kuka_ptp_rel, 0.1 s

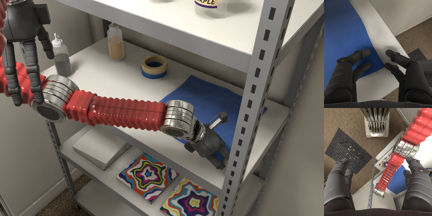R joints 119 15 -79 103 121 -100 3, 339 14 1323, 0 0 -100, 0 100 0, 126, tips 18 -74 147, 18 74 147, -18 74 147, -18 -74 147. L joints 57 -13 -23 41 -13 -69 132, 766 50 979, 60 15 -79, 24 -97 0, 34, tips 18 25 147, 18 -25 147, -18 -25 147, -18 24 147. Torso joints 546. Camera 516 -510 1669, 10 74 -66, 99 -13 0

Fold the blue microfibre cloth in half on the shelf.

L: PTP_REL {A1 -0.04, A2 -0.02, A3 -0.01, A4 -0.18, A5 -0.05, A6 0.20, A7 0.08}
L: GRIP(34.0)
